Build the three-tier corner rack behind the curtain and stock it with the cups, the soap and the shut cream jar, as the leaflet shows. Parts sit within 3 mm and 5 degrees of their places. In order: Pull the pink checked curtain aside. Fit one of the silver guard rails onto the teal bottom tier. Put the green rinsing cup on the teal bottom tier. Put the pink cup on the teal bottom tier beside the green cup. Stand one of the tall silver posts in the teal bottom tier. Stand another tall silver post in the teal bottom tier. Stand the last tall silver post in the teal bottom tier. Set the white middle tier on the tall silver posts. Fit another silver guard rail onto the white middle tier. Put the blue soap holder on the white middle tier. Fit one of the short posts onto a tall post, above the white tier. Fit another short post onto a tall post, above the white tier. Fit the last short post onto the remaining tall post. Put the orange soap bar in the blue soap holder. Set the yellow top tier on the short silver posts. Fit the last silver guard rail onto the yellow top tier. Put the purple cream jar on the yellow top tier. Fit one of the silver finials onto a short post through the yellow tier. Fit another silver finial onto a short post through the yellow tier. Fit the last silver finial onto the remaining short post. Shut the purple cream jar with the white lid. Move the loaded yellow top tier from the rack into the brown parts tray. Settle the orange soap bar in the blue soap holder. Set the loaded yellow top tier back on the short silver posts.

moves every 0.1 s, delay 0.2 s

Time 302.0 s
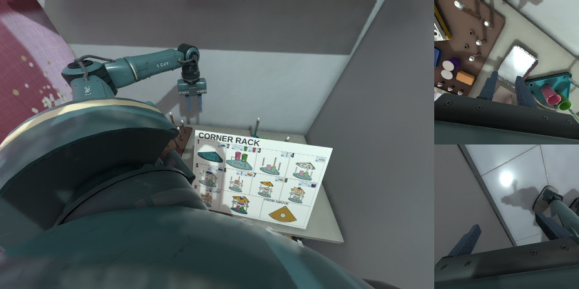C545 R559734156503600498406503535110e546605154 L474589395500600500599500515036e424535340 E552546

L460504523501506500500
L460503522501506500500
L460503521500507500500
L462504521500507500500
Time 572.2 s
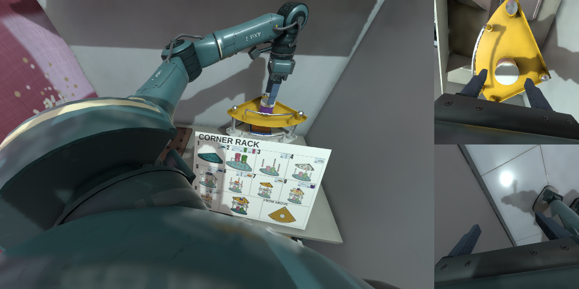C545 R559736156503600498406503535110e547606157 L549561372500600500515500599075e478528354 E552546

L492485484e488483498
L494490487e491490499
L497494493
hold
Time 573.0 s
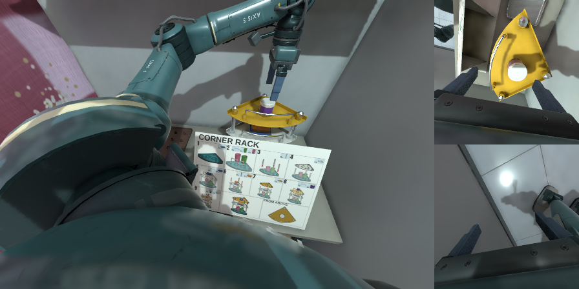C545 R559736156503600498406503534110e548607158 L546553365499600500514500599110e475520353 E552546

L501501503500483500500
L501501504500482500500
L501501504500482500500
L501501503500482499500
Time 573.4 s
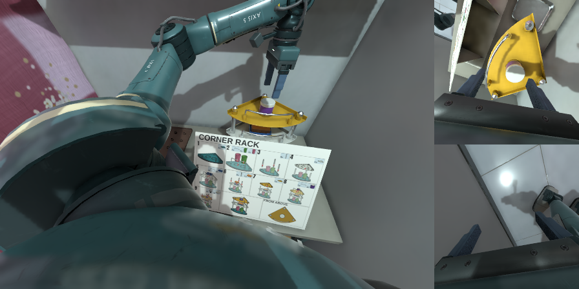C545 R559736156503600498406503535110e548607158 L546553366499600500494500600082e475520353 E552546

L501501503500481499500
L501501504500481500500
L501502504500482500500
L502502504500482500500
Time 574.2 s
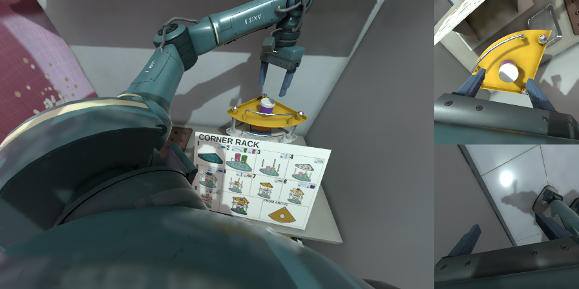C545 R559736156503600498406503535110e548607158 L547554369500600499443500582082e476521353 E552546

L502502504500482500500
L502502503500481500500
L501503503500481500500
L500504503500482500500
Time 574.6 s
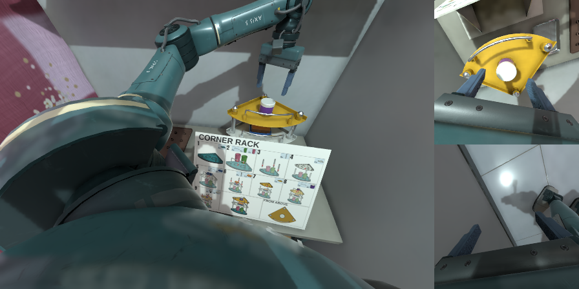C545 R559736156503600498406503535110e548607158 L548555371500600499423501564082e477521353 E552546

L500505502500482500500
L500506502500482500500
L500506502500482500500e499498500
L501507503500482500500
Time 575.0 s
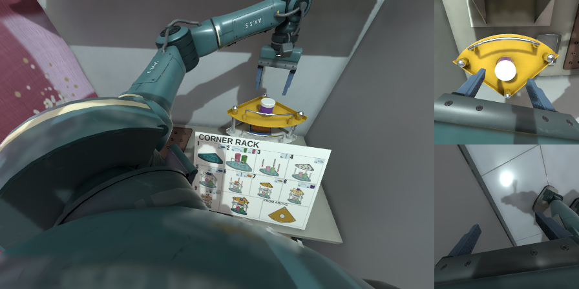C545 R559736156503600498406503535110e548607158 L548557372500600499409501541082e477521353 E552546

L501509502500484500500
L500514501500490500500
L499515500
L500509500
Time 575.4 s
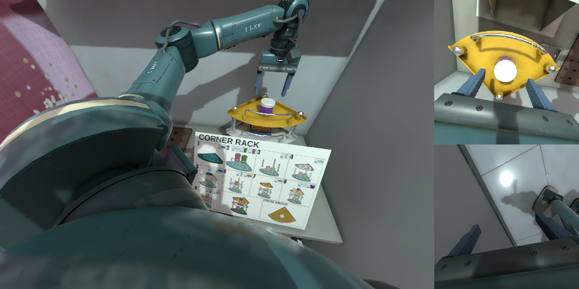C545 R559736156503600498406503535110e548607158 L548560373500600499402500517082e477522353 E552546

L500503500
hold
hold
L501511500
L502522501
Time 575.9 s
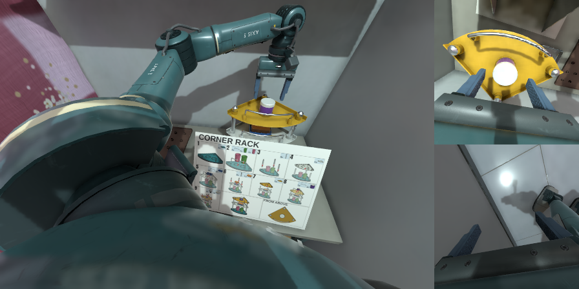C545 R559736156503600498406503535110e548607158 L548564373501600499401501516082e476523354 E552546

L503528501
L503525500
L502515499
hold
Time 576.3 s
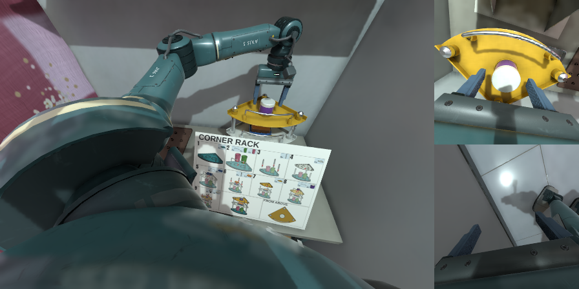C545 R559736156503600498406503535110e548607158 L549571373500600499401501516082e476526354 E552546

hold
L500500500
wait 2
L500501500
L499503500
L499505500
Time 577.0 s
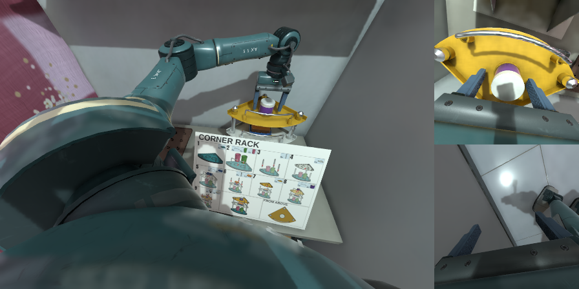C545 R559736156503600498406503535110e548607158 L550575373501600499401501516082e476528354 E552546

L499505500
L500504500
L500503500
L500503501
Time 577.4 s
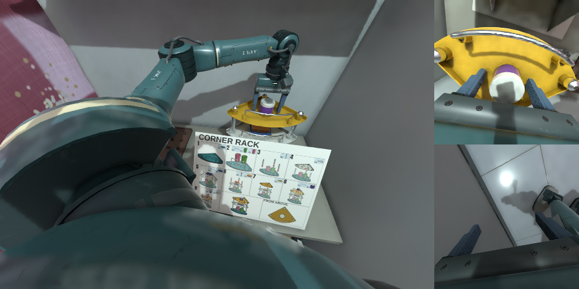C545 R559736156503600498406503535110e548607158 L549577373501600499401501516082e476528354 E552546

L500503501
L500503500
L500503499
L500503499
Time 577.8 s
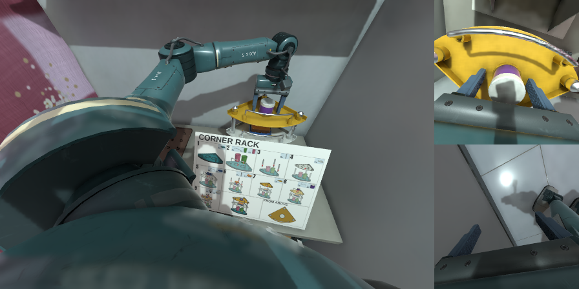C545 R559736156503600498406503535110e548607158 L549578374501600499401501516082e476529354 E552546

L500503500
hold
L499502500
hold
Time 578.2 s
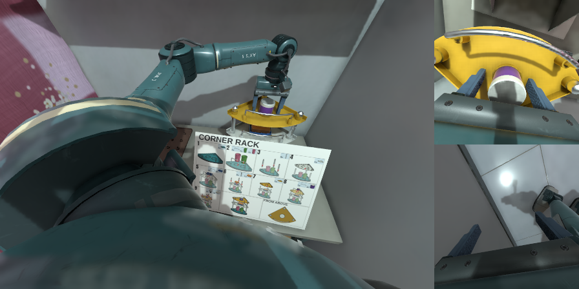C545 R559736156503600498406503535110e548607158 L549579373501600499401501516082e476529355 E552546

L500500500
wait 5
L500500500500500500460
L500500500500500500460
L500500500500500500460
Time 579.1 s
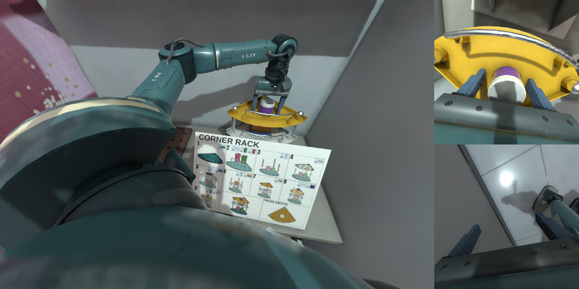C545 R559736156503600498406503535110e548607158 L549579373500600499401501516080e476529354 E552546

L500500500500500500460
L500500500500500500490
L500500500500500500490
L500500500500500500490
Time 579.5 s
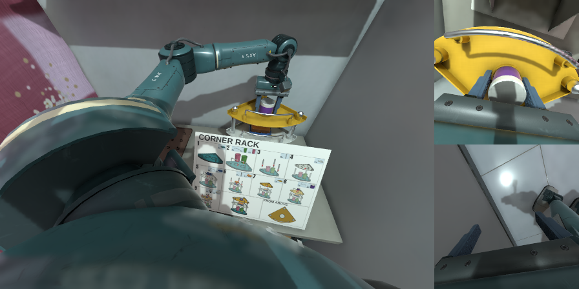C545 R559736156503600498406503535110e548607158 L549579373500600499401501516058e476529354 E552546

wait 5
L500498500
L500496500
L500494500
L500493500
L500494500
L500494499
L500494499
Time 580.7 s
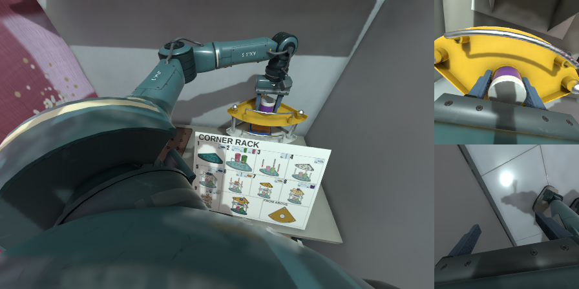C545 R559736156503600498406503535110e548607158 L549578373500600499401500516058e476529354 E552546

L500494500
L500495500
L500495500
L500495500
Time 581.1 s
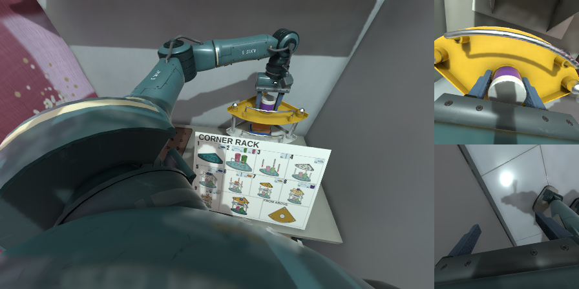C545 R559736156503600498406503535110e548607158 L549576373500600499401501516058e476528354 E552546

L500495500
hold
hold
hold
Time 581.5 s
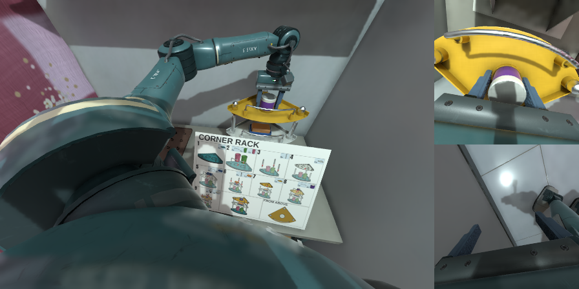C545 R559736156503600498406503535110e548607158 L549574373500600499401500516058e476528354 E552546

L498492500
L495484500
L488480501
L479482503500500501500
L471489505
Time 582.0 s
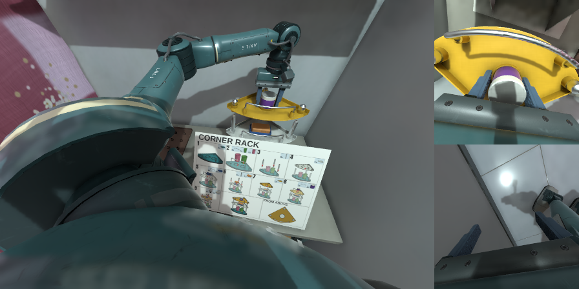C545 R559736156503600498406503535110e548607158 L548571373500600499401501516058e475527354 E552546

L466495505
L463499504
L462499504
L462498504
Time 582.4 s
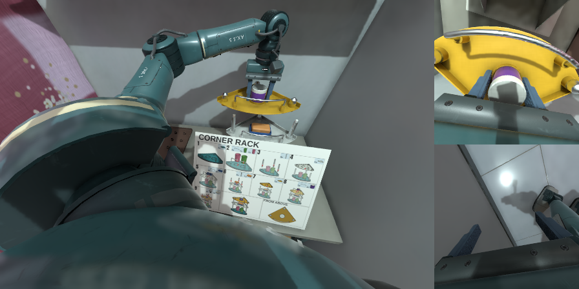C545 R559736156503600498406503535110e548607158 L537566375500600499401500516058e466526354 E552546

L463497505
L464498505
L463500504
L462501505
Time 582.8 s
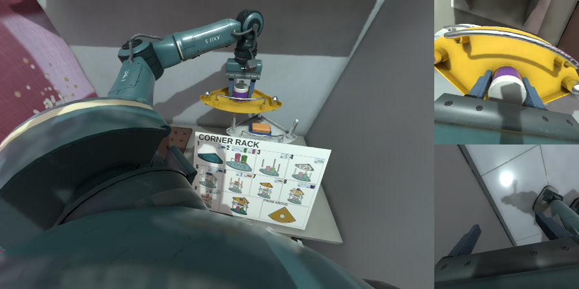C545 R559736156503600498406503535110e548607158 L521566377500600499401500516058e451528352 E552546

L461501506
L461500505
L462499504
L463498505
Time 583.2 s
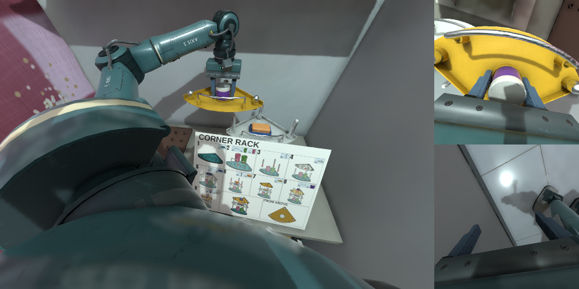C545 R559736156503600498406503535110e548607158 L505567380500600499401500516058e438531348 E552546

L464497505
L464497505
L463498504
L463501504
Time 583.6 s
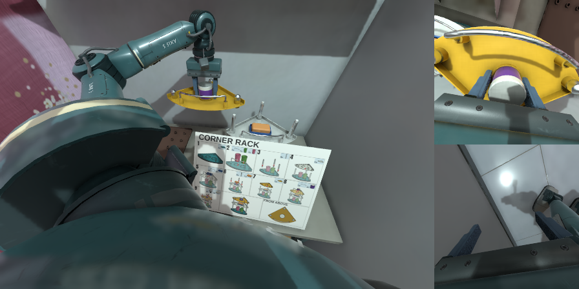C545 R559736156503600498406503535110e548607158 L489567382500600499401500516058e428533343 E552546

L462503504
L462505505
L463505505e484508485
L464506505e486509486
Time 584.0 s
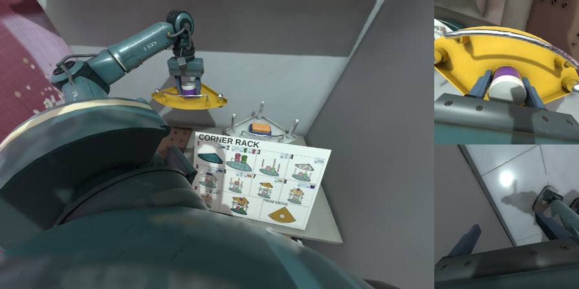C545 R559736156503600498406503535110e548607158 L473567384500600499401500516058e419535336 E552546

L464506505
L464507505
L466506504
L479503502
